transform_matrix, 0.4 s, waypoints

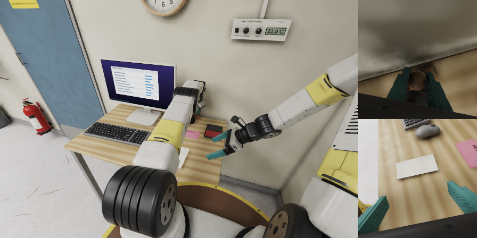R 490 42 138, 3 71 -71, 100 -5 0, 110. L 912 215 57, 36 7 -93, -45 -86 -25, 29. Camera -51 28 674, 77 26 -58, 32 -95 0
right matrix: 0.036 0.999 0.035 0.490 0.707 -0.050 0.706 0.042 0.707 -0.001 -0.707 0.138; gripper: 0.110
left matrix: 0.814 -0.452 0.365 0.912 -0.510 -0.857 0.075 0.215 0.279 -0.247 -0.928 0.057; gripper: 0.029

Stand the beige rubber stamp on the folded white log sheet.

right matrix: 0.036 0.999 0.036 0.491 0.707 -0.051 0.705 0.042 0.706 0.000 -0.708 0.138
left matrix: 0.814 -0.452 0.365 0.901 -0.510 -0.857 0.075 0.179 0.279 -0.247 -0.928 0.096; gripper: 0.025
